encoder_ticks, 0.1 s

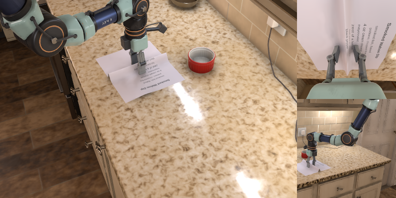R joints -24 16 70 0 -85 18, 397 176 15, 1 0 -100, 10 -100 0, 41. Torso joints 511. Base. Camera 108 -690 771, 24 66 -71, 92 -38 -4
1776,2228,2841,2047,1078,2257,41,511,0,0,2048

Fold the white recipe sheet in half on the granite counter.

1776,2229,2839,2046,1075,2257,31,511,0,0,2048
